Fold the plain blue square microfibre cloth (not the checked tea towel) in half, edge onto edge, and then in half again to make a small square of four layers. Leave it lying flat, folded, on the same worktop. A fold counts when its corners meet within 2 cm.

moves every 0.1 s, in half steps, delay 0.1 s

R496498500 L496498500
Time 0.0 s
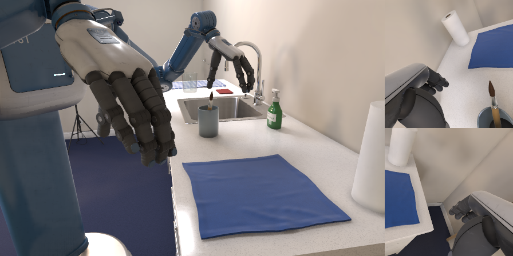C520 R474540351500600501579501439136t521485675i530648677m506649678r482650673l460647646e372522299 L536545495499600500421499561136t521515675i530352677m506351678r482350673l460353646e460548586

Li499500500m500502500
Li497500500m500527498r500515502l500503502
Li494500500m501563479r501559491l502531509
Li493500499m502576446r502583458l509576494
Lm503553440r503568425l510585454
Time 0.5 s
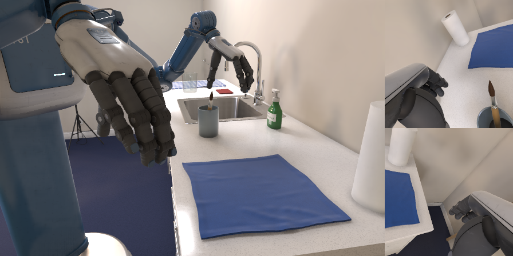C520 R474540351499600501579501439136t521485675i530648677m506649678r482650673l460647646e372522299 L536545495499600500421499561117t521516675i525352677m506403665r483395669l462376654e460548586

Lm502520459r502529436l506552436
Lr501505468l501513452
Lm500501491r501500493l500498483
Lr501500497l501499496
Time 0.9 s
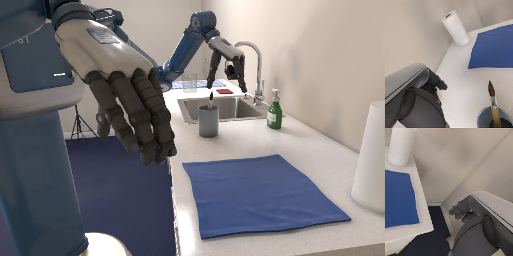C520 R474540351499600501579501439136t521485675i530648677m506649678r482650673l460647646e372522299 L536545495499600500421499561097t521516675i522357678m509438611r485443596l469446590e459548586

Ri499500500m500497500 Lm500500496l501500497
Ri497500500m500473498r500485502l500497502 Lr500500499l501500497
Ri494500500m501438479r501441491l502469509
Ri493500499m502425446r502417458l509424494 Ll500499498
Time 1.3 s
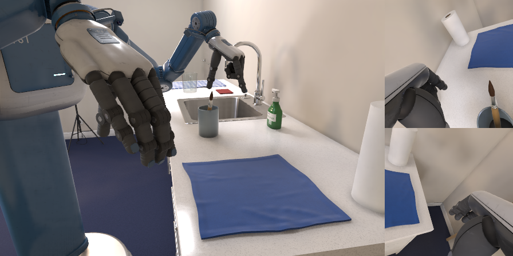C520 R474540351499600501579501439133t521485675i528648677m506629677r482638674l460644648e372522299 L536545495499600500421499561097t521516675i522357678m509438606r486443594l470446586e459548586

Rm503447440r503432425l510415454
Rm502479459r502471436l506448436
Rm501496485r501495468l501487452
Rm500499491r501500493l500502483
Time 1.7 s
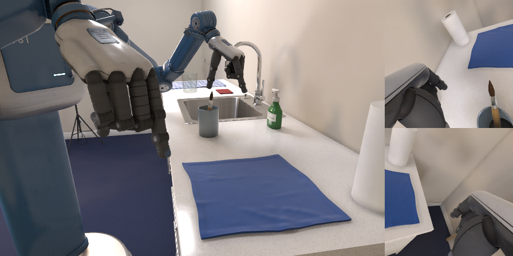C520 R474540351499600501579501439097t521484675i522643678m509562613r485557598l470553598e372522299 L536545495499600500421499561097t521516675i522357678m509438606r486443594l469445585e459548586

Rr501500497l501501496
R498494498l501500497 L498492498
R498482498l501500497e500486500 L498480500e504482500
R496468500e500470502 L496466500e502466500
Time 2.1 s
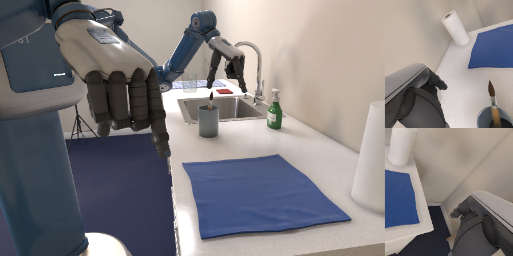C520 R474539351499600501579501439097t521484675i522643678m509562606r486557594l470554587e372522299 L536545495499600500421499561097t521516675i522357678m509438606r486443594l470445585e460547586

R496452500l500501498e502456502 L496452500e502452500
R494444500e504450500 L494444498e508446501
R496440498e506448500 L496440500e512444501
R498448500e504454502 L498446500e510450499
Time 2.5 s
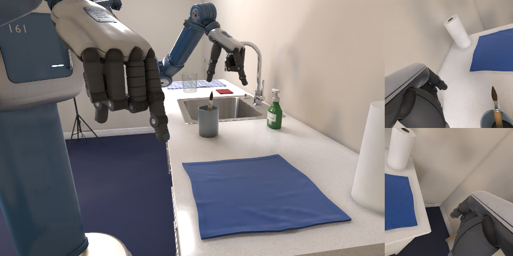C520 R474530351500600501579501439097t521484675i522643678m509562606r486557593l470555585e372512299 L535535495499600500421499561097t521516675i522357678m509438606r486443594l470445585e460537586

R498456500e502458502 L498452500e506454500
R498458500e502458502 L498456498e504454500
R496456500e502458502 L496454498e504454500
R496454500e502458502 L496454500e504454500
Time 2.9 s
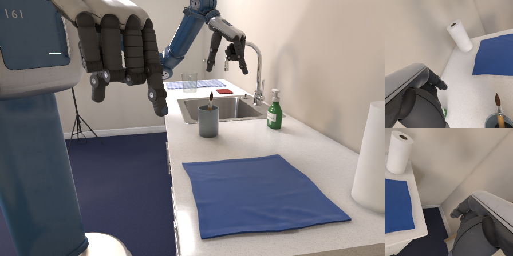C520 R474520351499600501579501439097t521484675i522643678m509562606r486557593l470555585e373503299 L536526495499600500421499561097t521516675i522357678m509438606r486443594l470445585e461528586

R496454500e500458502 L496454500e504454500
R496456498e500458500 L496456500e502454500
R496462498e498460500 L496462500e498458500
R496476500e496472502 L496476500e496470500
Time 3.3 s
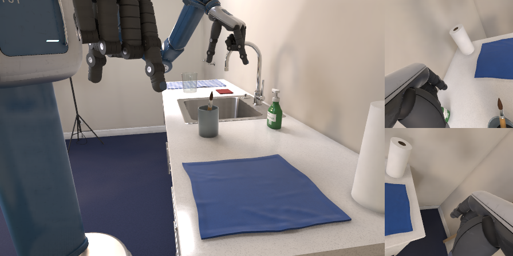C520 R474512351499600501579501439097t521484675i522643678m509562606r486557593l470555585e372494299 L536517495499600500421499561097t521516675i522357678m509438606r486443594l470445585e460520586

R496490500
hold
hold
hold
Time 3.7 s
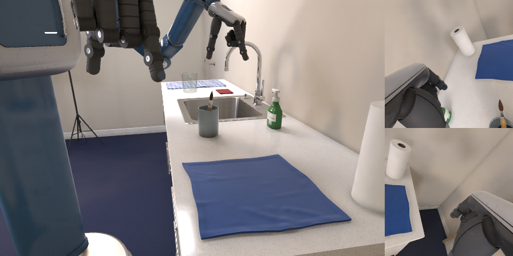C520 R474510351499600501579501439097t521484675i522643678m509562606r486557593l470555585e372493299 L536516495499600500421499561097t521516675i522357678m509438606r486443594l470445585e459518586

hold
R522500502502494498500t500503501i500499500 L496496472498494500500t500497501i500501500
R553502506504486498500t500506501i500495500 L495500444496486500500t500494501i500505500
R585510509504480500500t500509501i500493499 L495506416496480500500t500491501i500507499
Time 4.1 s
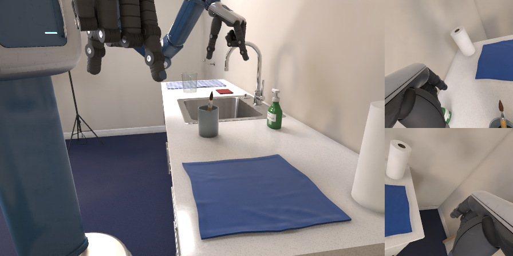C520 R477510352500600501581501441093t522486676i522639679m509561606r486557593l470555585e374493300 L535516492498600499419499559093t522514676i522361679m509438606r486443594l470445585e463517585

R601518510506478498500t500510500i500495498 L496514400494478500500t500490500i500505498
R607530513506476496500t500510500i500496498 L495520392492478499500t500490500i500504498
R603536512505476494500t500510500i500495499 L493528394492478499500t500490500i500505499e564494453
R597544512505476494500t500510500i500492500 L492534396492476499500t500490500i500508500e559516437
